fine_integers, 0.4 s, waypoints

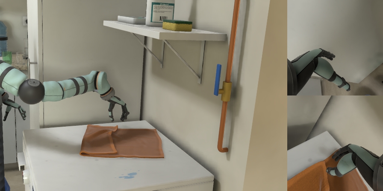R 636 -294 908, 0 0 -100, 100 1 0, 31, tips 13 18 104, 18 61 105, 4 61 105. L 236 239 762, 0 0 -100, -100 0 0, 81, tips 13 10 103, 18 -89 104, 3 -89 105. Camera 156 -1658 1390, 39 89 -25, 92 -39 6
63586,-29445,90819,-22035,-22353,34,3089,1286,1761,10433,1770,6079,10524,360,6141,10496,23630,23930,76224,-22213,22212,24,8060,1267,1025,10334,1784,-8896,10429,345,-8945,10527

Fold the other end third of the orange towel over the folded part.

58107,-34730,92819,-23949,-20291,25,4061,1286,1361,10433,1773,6586,10526,358,6640,10498,23559,23861,76254,-22209,22207,7,8060,1267,1024,10334,1784,-8896,10429,345,-8945,10527
